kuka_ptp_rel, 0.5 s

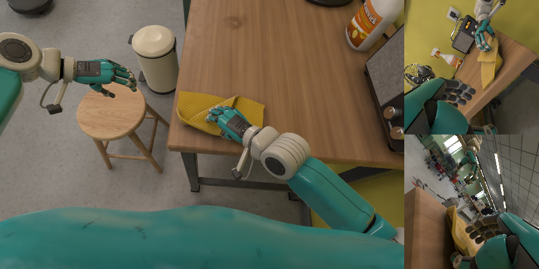R joints 9 35 -40 115 38 -23 -12, 307 -5 24, 36 41 -84, 52 66 54, 27, tips 10 12 82, 14 50 82, 2 49 83, -8 50 80, -18 52 73. L joints 25 52 -15 89 104 -71 -75, 350 196 69, 17 -27 -95, -23 92 -31, 42, tips 10 -5 82, 14 -57 82, 3 -57 83, -8 -57 80, -18 -58 72. Torso joints 308. Camera 107 6 414, 41 3 -91, 8 -100 0

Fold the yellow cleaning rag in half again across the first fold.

R: PTP_REL {A1 -0.45, A2 0.64, A3 0.40, A4 0.85, A5 0.09, A6 -0.13, A7 0.22}
R: GRIP(12.8)
R: SET_thumb({thumb_x 0.1, thumb_y 5.5, thumb_z 0.1})
R: SET_index({index_x 0.0, index_y -6.1, index_z 0.1})
R: SET_middle({middle_x 0.0, middle_y -8.0, middle_z 0.1})
R: SET_ring({ring_x 0.0, ring_y -7.9, ring_z 0.1})
R: SET_little({little_x -0.1, little_y -4.6, little_z 0.0})
L: GRIP(42.0)
